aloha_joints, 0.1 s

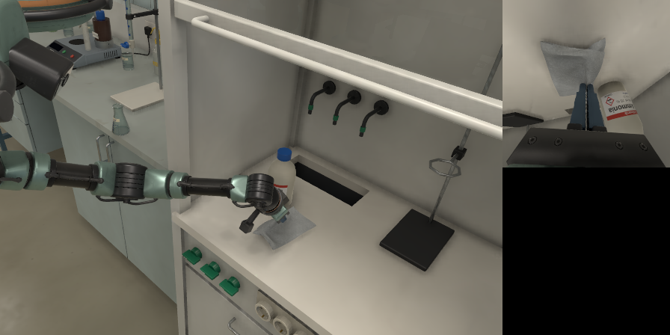R joints -32 62 58 59 -13 -87 -48, 679 193 933, 33 52 -79, -61 75 24, 2. Torso joints 604. Camera 511 -637 1676, 7 82 -57, 100 -5 6
[-0.562, 1.078, 1.006, 1.032, -0.224, -1.515, -0.830, 0.02, 0.604]

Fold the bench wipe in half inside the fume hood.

[-0.421, 1.167, 1.042, 0.823, -0.195, -1.544, -0.796, 0.00, 0.604]
